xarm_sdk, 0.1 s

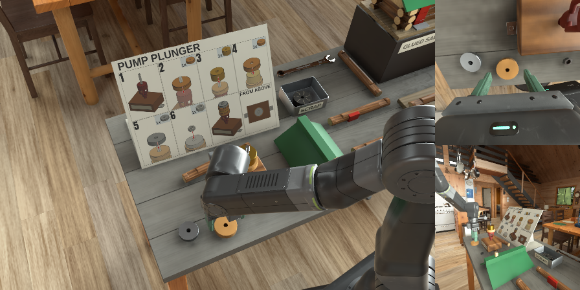R 405 216 50, 0 0 -100, -16 -99 0, 71. Base. Camera 42 487 952, 50 -33 -80, -55 -83 1
arm.set_servo_cartesian([404.8, 215.5, 49.9, 179.8, 0.1, -9.4])
arm.set_gripper_position(546)
base.move(0.0, 0.0, 0.0)

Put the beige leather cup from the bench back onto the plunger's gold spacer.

arm.set_servo_cartesian([404.3, 215.6, 41.5, 179.9, 0.0, -9.4])
base.move(-0.1, 0.0, 0.0)
